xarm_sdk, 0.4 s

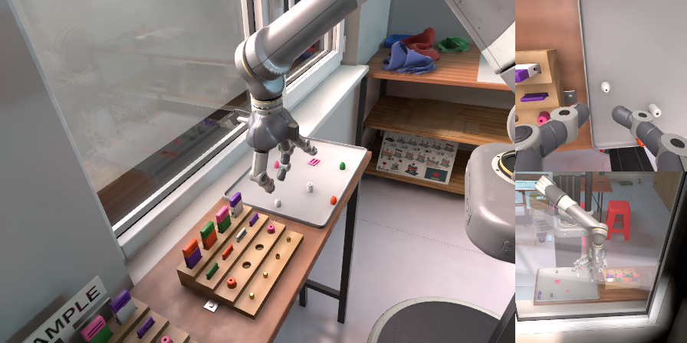R 549 116 98, -1 -5 -100, -17 -98 5, 25, tips 0 -25 176, 30 124 157, 0 23 178, -30 123 159. Camera 271 692 552, 40 -72 -56, -90 -44 -8
arm.set_servo_cartesian([548.7, 116.0, 98.4, 177.1, -0.2, -9.9])
arm.set_gripper_position(139)
arm.move_thumb(0.0, -25.3, 175.8)
arm.move_index(30.3, 123.9, 157.3)
arm.move_middle(0.0, 22.9, 178.3)
arm.move_ring(-30.3, 122.7, 158.8)

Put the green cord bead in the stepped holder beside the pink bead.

arm.set_servo_cartesian([573.8, 31.6, 101.7, 176.9, -0.1, -10.0])
arm.set_gripper_position(141)
arm.move_thumb(0.0, -25.5, 175.7)
arm.move_index(30.3, 123.7, 157.3)
arm.move_middle(0.0, 22.9, 178.1)
arm.move_ring(-30.3, 125.2, 156.4)
